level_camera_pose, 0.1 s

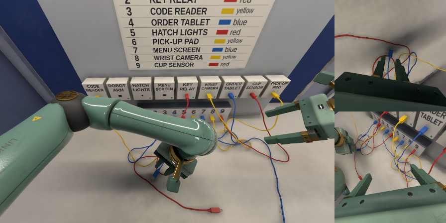R 307 287 236, -55 77 32, 51 0 86, 108. L -15 426 167, -39 92 4, -78 -35 51, 27. Base. Head -3 44. Camera 498, 0 70 72, 100 0 0
R577572309445577532551500586108 L496606292461592504422465551027 B500500500 E500500

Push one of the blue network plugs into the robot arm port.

L495609292459591505422463550027
